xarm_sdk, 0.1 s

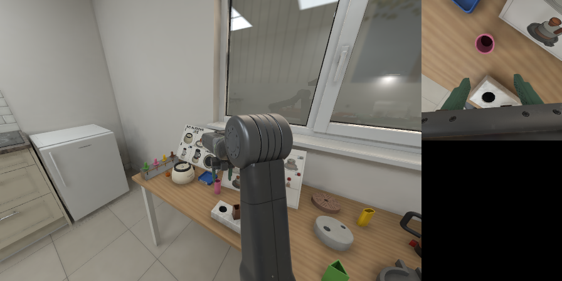R 431 358 140, 0 0 -100, 72 -69 0, 72. Base. Camera -94 56 595, 76 54 -37, 58 -81 0
arm.set_servo_cartesian([430.8, 357.8, 139.7, -180.0, 0.2, 46.1])
arm.set_gripper_position(557)
base.move(0.0, 0.0, 0.0)

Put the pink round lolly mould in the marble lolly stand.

arm.set_servo_cartesian([453.4, 391.7, 131.7, -179.9, -0.2, 46.0])
base.move(0.2, -0.1, 0.0)
